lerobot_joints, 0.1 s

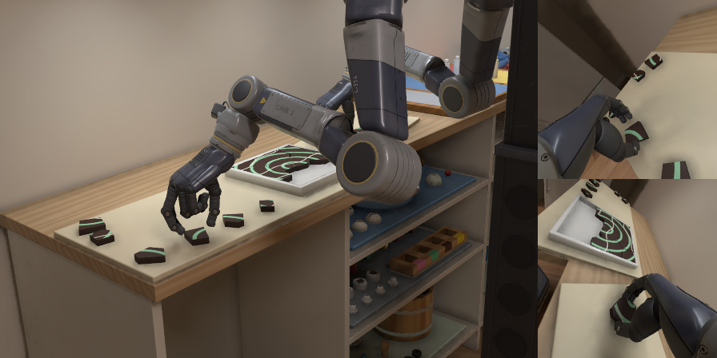R joints 29 22 -15 77 43 -90 -77, 483 -216 29, 1 2 -100, 41 91 2, 42, tips 15 16 124, 24 73 125, 7 74 125, -10 40 60, -21 39 54. L joints -59 -31 56 115 -11 -87 76, 333 383 45, 0 1 -100, -39 -92 -1, 42, tips 15 -18 124, 24 -75 125, 7 -75 125, -10 -40 66, -22 -39 59. Torso joints 695. Base. Camera -543 1140 532, 64 -69 -34, -74 -67 -4
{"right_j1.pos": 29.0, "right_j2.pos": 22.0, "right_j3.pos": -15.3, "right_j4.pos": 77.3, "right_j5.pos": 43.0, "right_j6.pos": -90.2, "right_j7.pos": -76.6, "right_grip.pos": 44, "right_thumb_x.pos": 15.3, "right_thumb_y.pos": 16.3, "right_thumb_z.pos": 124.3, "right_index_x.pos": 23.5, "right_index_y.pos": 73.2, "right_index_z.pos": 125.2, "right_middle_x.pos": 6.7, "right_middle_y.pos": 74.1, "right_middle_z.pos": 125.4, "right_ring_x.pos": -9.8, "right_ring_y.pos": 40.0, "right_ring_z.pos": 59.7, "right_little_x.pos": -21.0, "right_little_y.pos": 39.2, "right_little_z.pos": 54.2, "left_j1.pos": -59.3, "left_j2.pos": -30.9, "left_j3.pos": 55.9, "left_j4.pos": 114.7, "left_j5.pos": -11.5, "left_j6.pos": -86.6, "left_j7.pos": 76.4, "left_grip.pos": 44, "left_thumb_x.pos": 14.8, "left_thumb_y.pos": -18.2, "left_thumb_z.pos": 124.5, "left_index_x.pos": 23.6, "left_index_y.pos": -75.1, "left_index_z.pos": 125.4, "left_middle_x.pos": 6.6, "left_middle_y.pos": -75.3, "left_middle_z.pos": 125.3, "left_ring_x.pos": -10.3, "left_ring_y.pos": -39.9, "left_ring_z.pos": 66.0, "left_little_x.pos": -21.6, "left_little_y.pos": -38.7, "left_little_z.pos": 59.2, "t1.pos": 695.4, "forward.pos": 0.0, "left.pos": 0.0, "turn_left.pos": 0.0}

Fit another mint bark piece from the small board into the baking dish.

{"right_j1.pos": 29.0, "right_j2.pos": 22.1, "right_j3.pos": -15.2, "right_j4.pos": 77.5, "right_j5.pos": 43.1, "right_j6.pos": -90.5, "right_j7.pos": -76.5, "right_grip.pos": 28, "right_thumb_x.pos": 16.1, "right_thumb_y.pos": 25.8, "right_thumb_z.pos": 123.3, "right_index_x.pos": 23.8, "right_index_y.pos": 69.8, "right_index_z.pos": 124.9, "right_middle_x.pos": 6.6, "right_middle_y.pos": 69.1, "right_middle_z.pos": 124.3, "right_ring_x.pos": -9.8, "right_ring_y.pos": 41.0, "right_ring_z.pos": 57.3, "right_little_x.pos": -20.8, "right_little_y.pos": 39.6, "right_little_z.pos": 53.1, "left_j1.pos": -59.3, "left_j2.pos": -31.0, "left_j3.pos": 55.9, "left_j4.pos": 114.7, "left_j5.pos": -11.5, "left_j6.pos": -86.6, "left_j7.pos": 76.4, "left_grip.pos": 44, "left_thumb_x.pos": 14.9, "left_thumb_y.pos": -18.1, "left_thumb_z.pos": 124.5, "left_index_x.pos": 23.6, "left_index_y.pos": -74.6, "left_index_z.pos": 125.4, "left_middle_x.pos": 6.5, "left_middle_y.pos": -74.8, "left_middle_z.pos": 125.1, "left_ring_x.pos": -10.2, "left_ring_y.pos": -40.0, "left_ring_z.pos": 66.3, "left_little_x.pos": -21.5, "left_little_y.pos": -38.7, "left_little_z.pos": 59.2, "t1.pos": 695.4, "forward.pos": -0.2, "left.pos": 0.0, "turn_left.pos": 0.0}
